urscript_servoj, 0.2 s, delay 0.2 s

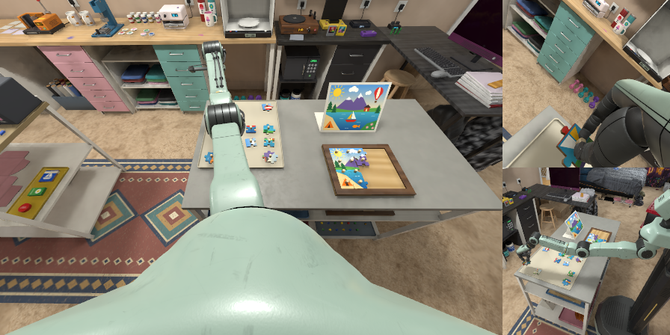R joints -11 72 31 -2 -67 2, 922 170 111, 0 0 -100, 99 16 0, 0, tips 19 42 148, 22 67 150, 8 54 76, -14 51 67. Torso joints 468. Base. Head 0 57. Camera 99 -17 636, 54 1 -84, 0 -100 -1
servoj([-0.1962, 1.2625, 0.5382, -0.0325, -1.1622, 0.0291])
rq_move(255)
set_thumb([0.019, 0.042, 0.148])
set_index([0.022, 0.067, 0.150])
set_middle([0.008, 0.054, 0.076])
set_ring([-0.014, 0.051, 0.067])
set_torso([0.468])
set_base([0.000, 0.000, 0.0000])
set_head([0.0000, 0.9999])

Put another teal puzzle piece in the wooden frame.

servoj([-0.1965, 1.2559, 0.5358, -0.0333, -1.1532, 0.0297])
set_thumb([0.020, 0.054, 0.145])
set_index([0.024, 0.055, 0.146])
set_torso([0.512])
set_base([0.000, 0.000, 0.0001])
